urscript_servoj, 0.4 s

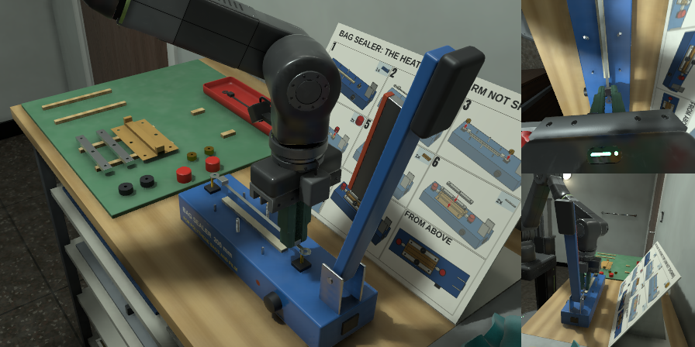R joints -67 52 63 0 65 62, 360 541 97, 0 0 -100, -8 100 0, 11. Torso joints 472. Base. Camera 816 198 571, -70 45 -55, 53 85 1
servoj([-1.1682, 0.9023, 1.1009, 0.0021, 1.1331, 1.0856])
rq_move(230)
set_torso([0.472])
set_base([0.000, 0.000, 0.0000])

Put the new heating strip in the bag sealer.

servoj([-1.1717, 0.9017, 1.1002, 0.0028, 1.1343, 1.0891])
rq_move(255)
